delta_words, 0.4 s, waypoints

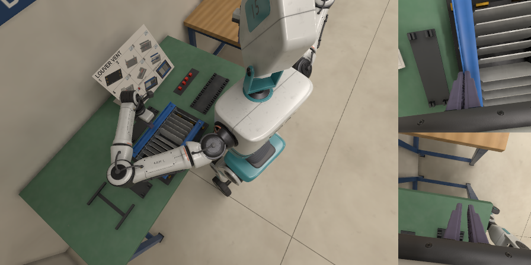R 193 774 893, 1 100 0, 85 -1 -53, 13. L -320 841 398, 0 100 -1, 84 0 -55, 2. Base. Camera 929, -7 92 38, 100 7 0

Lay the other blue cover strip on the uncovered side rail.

R right 0 tipaway 0 L left 2 down 4 ccw 1 close 2 B500500500
